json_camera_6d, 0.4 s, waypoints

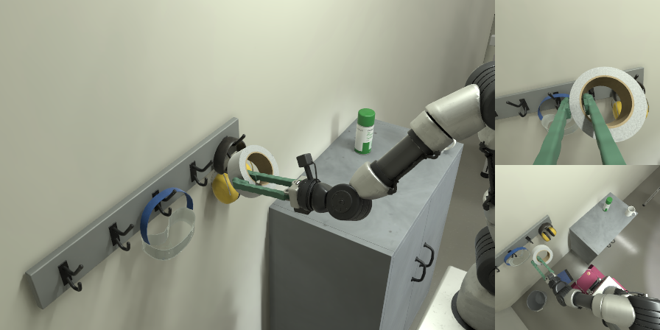R -8 33 1233, -81 -16 56, 56 -49 67, 19. Camera 1212, -3 -82 -58
{"arm": {"position": [-0.008, 0.033, 1.233], "rotation": [-0.169, -0.857, -0.487, 0.561, -0.490, 0.667], "gripper": 0.019}}

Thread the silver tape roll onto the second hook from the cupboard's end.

{"arm": {"position": [-0.023, 0.028, 1.243], "rotation": [-0.169, -0.852, -0.495, 0.554, -0.497, 0.668], "gripper": 0.000}}
